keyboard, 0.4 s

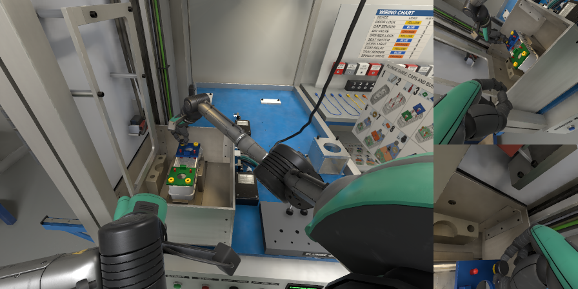R -130 459 638, 10 98 14, -82 0 58, 10, tips 16 28 124, 15 62 126, 6 44 74, -10 40 66, -21 39 59. L -128 365 199, -35 93 7, 4 9 -100, 0, tips 33 -78 95, 29 -110 121, 5 -40 64, -10 -37 59, -22 -38 54. Base. Head -36 36. Camera 1437, 1 60 80, 100 -2 0

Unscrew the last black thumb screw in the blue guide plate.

R> a1 s1 i3 q28 l1 x10 thumb 1 8 -3 index 1 -9 -3 middle 0 0 -4 ring 0 0 -4 little 0 0 -3
